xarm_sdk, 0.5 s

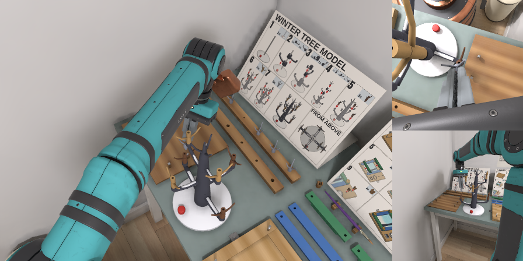R 535 -205 169, -33 18 -93, 50 87 -1, 3. Base. Camera 16 -215 925, 58 -1 -81, -2 -100 0
arm.set_servo_cartesian([534.8, -204.8, 169.2, -179.6, -22.0, 150.0])
arm.set_gripper_position(22)
base.move(0.0, 0.0, 0.0)

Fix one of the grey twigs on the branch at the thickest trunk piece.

arm.set_servo_cartesian([529.8, -201.0, 160.3, -179.7, -22.3, 147.4])
arm.set_gripper_position(0)
